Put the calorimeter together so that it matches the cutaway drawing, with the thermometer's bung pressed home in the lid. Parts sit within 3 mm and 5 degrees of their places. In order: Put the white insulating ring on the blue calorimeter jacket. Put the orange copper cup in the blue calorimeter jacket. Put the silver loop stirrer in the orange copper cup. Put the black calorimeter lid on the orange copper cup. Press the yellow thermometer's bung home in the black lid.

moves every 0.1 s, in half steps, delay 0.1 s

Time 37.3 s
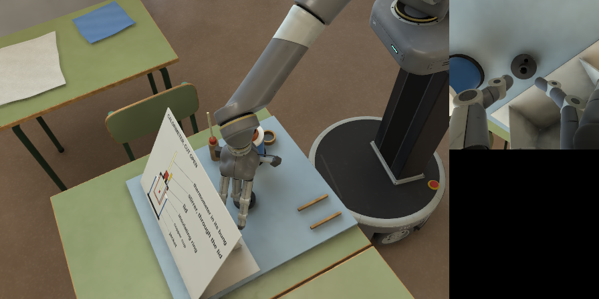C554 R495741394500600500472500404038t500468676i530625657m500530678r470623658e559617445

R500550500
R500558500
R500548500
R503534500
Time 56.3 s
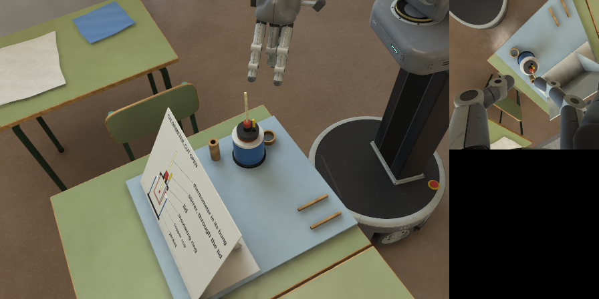C554 R520670446496599488472488405034t500470676i530624657m500528678r470625657e606565493

done
